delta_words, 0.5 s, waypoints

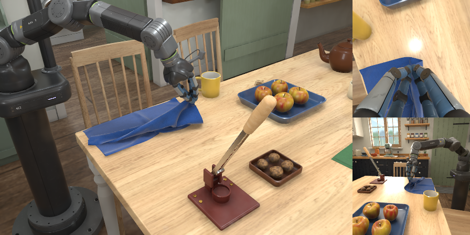R 35 494 961, 41 90 11, -43 30 -85, 1, tips 0 -6 149, 8 1 150, 3 10 151, -8 -1 152. Camera 603, -2 51 86, 100 4 0

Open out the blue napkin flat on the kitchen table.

R left 53 down 37 away 145 tipaway 10 ccw 20 tipleft 8 close 1t500510495i484499491m497482491r518500492
